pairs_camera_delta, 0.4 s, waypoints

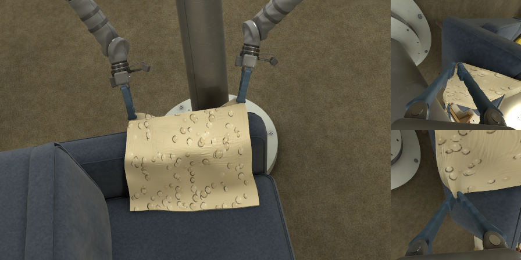R -227 -50 2118, 22 97 11, 2 11 -99, 3. L 163 -109 2121, -19 97 13, 3 13 -99, 2. Camera 2091, -9 -60 -79

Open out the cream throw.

R: position x=+5 y=+36 z=+66 rotation rx=+2.2 ry=-0.5 rz=+0.0 grip=-3 | L: position x=+7 y=+37 z=+64 rotation rx=+2.7 ry=+0.0 rz=+0.3 grip=-2
